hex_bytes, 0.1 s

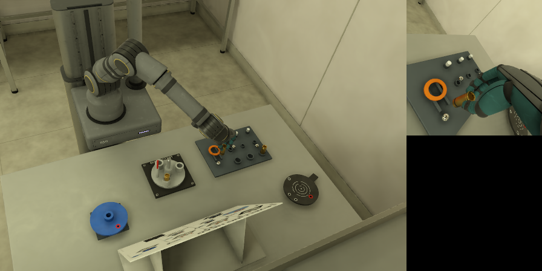R 192 991 826, 1 100 0, 75 0 66, 11, tips 13 28 104, 20 53 105, 6 51 105. Base. Camera 1085, 9 75 66, 99 -12 0

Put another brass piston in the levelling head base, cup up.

8A17007DA7FC7FF7A5FFF800800800800800800800800800800800800
